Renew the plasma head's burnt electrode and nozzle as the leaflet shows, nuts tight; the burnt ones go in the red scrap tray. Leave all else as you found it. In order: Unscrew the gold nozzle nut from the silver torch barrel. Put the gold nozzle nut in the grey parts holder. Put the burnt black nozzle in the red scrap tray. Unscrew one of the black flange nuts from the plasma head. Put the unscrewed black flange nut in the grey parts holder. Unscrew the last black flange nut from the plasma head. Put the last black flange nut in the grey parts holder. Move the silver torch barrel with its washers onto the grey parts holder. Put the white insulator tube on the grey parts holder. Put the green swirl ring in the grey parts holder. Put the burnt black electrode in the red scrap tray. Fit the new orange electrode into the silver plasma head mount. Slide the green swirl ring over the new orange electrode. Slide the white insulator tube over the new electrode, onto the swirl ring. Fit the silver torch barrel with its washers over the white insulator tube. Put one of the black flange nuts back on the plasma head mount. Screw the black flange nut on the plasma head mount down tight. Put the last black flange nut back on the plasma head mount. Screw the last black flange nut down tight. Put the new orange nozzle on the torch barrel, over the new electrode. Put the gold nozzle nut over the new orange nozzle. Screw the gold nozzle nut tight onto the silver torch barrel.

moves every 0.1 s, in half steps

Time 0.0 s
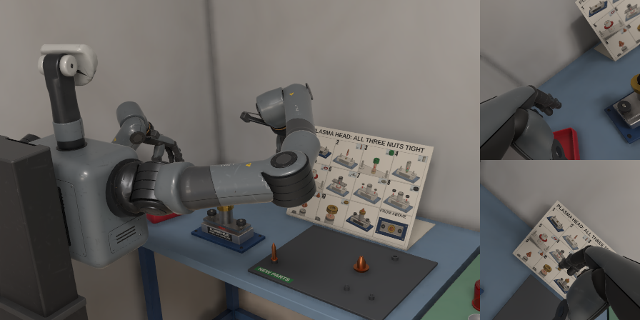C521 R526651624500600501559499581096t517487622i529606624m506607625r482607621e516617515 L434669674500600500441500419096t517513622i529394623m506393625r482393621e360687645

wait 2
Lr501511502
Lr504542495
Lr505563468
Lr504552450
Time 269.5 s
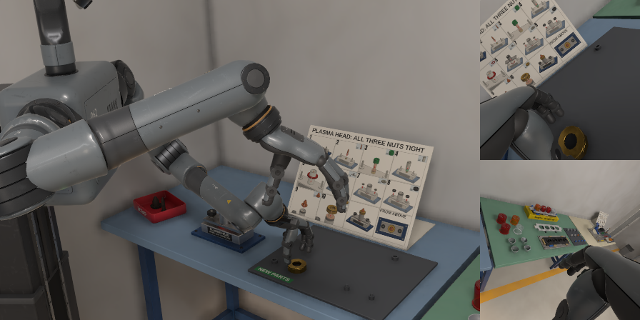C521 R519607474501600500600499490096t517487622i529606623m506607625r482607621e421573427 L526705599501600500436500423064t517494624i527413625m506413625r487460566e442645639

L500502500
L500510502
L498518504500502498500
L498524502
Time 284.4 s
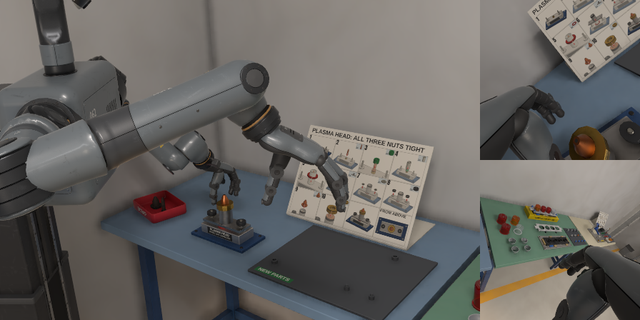C521 R519607474501600500600499490096t517487622i529606623m506607625r482607621e422573427 L478689666501600500436501423067t513498623i527414625m506414625r487460566e386600674

L542498521t502492500e527508507
L548498504t504493500e535514508
L546498486t506495501e541518507
L538498469t508499501e536524502
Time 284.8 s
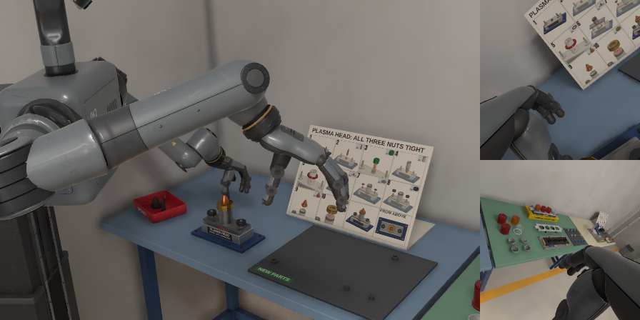C521 R519607474501600500600499490096t517487622i529606623m506607625r482607621e421573427 L487689668501600501435501424056t512486623i527414625m506414625r487460566e393602676

R500502498 L528500455t507504501
L517500446t505507501
L505500444t503509501
L478498453t499505500
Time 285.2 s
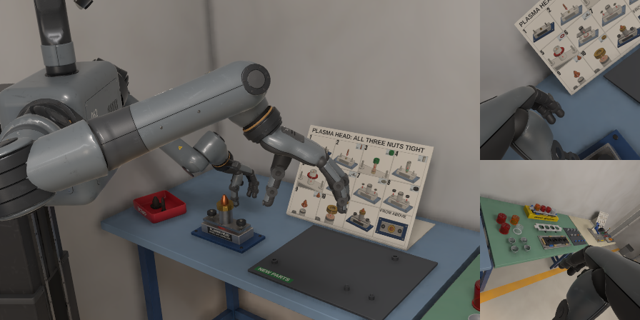C521 R520607473501600500600499490096t517487622i529606623m506607625r482607621e421573427 L492689657501600501436501423060t520490624i527414625m506414625r487460566e398609675

R500500502 L450502467e470492496
R500498504 L433508490t497501500e456474498
L437510506t498500500e454468498
L461506507
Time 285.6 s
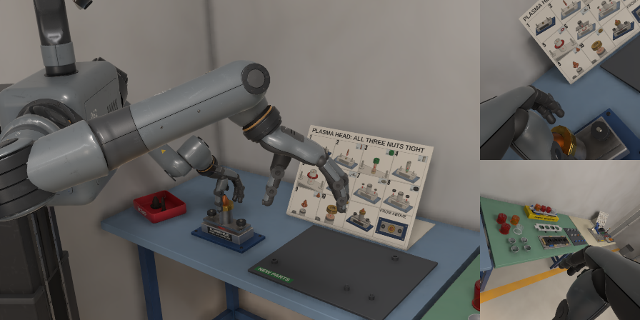C521 R519607474501600500600499490096t517487622i529606623m506607625r482607621e421573427 L479691654501600501436501424063t517493624i527414625m506414625r487460566e390605674

L488502502
hold
R502502498 L504500499
hold
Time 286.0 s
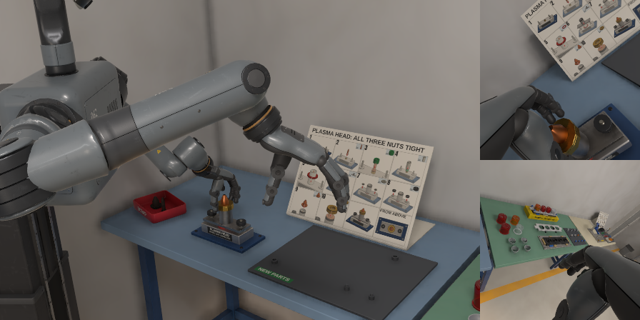C521 R520607474501600500600499490096t517487622i529606623m506607625r482607621e421573427 L478691654501600500436501424062t517493624i527414625m506414625r487460566e389604674

L498500504
L490496529
L489492555498498500500
L498494562498488498500e490474503
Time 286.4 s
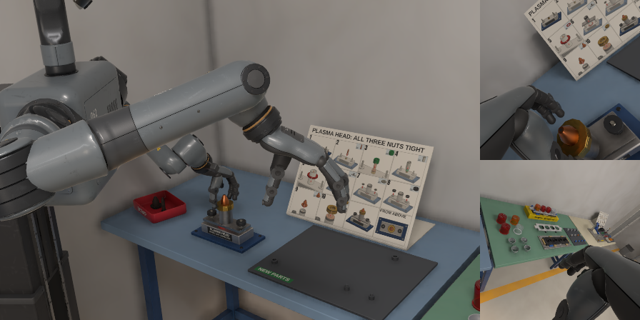C521 R519607474501600500600499490096t517487622i529606623m506607625r482607621e421573427 L476690660501600500436500423064t516494624i527414625m506414625r487460566e386600674

L511496558500476498500
L527498546502470500500
L530500530502468500500t502497500
L502500516500468500500t503497500
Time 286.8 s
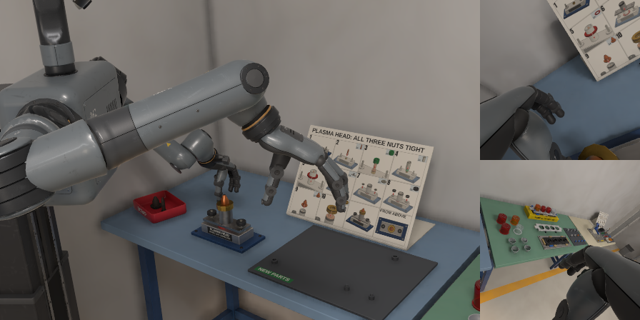C521 R519607474501600500600499490096t517487622i529606623m506607625r482607621e421573427 L480689671501600500453501412063t514493624i527414625m506414625r487460566e389603675

L466498500500468500500t505498500
L449498469502466500500t503499500e479520487
L459500440502468500500t500501500e496538485
L504506424500468500500e533574480
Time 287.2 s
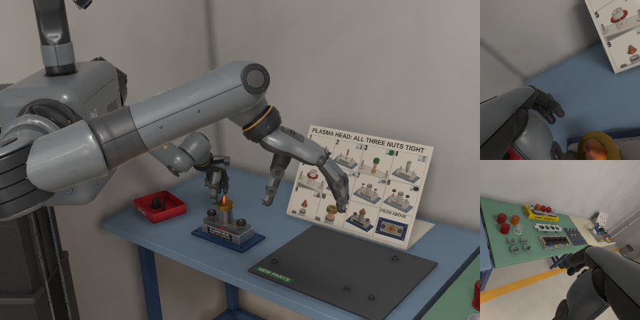C521 R519607474501600500600499490096t517487622i529606623m506607625r482607621e421573427 L472689665502600501476501403060t517491624i527414625m506414625r487460566e386609672

L544510423500470500500e566596476
L543508447500482500500t501501500e555568481
L521504478500494502500
hold
